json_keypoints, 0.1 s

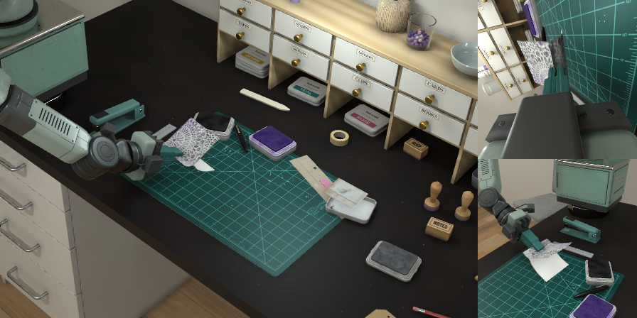R 463 54 59, 10 90 -43, -5 -43 -90, 2. Camera 1435 -907 1180, -49 60 -64, 75 66 4
{"arm": {"points": [450.5, -53.9, 110.0, 463.4, 58.5, 68.5, 462.4, 49.2, 48.7]}}

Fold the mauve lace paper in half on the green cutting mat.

{"arm": {"points": [450.7, -54.5, 111.2, 463.1, 53.9, 60.3, 461.9, 44.1, 43.0]}}
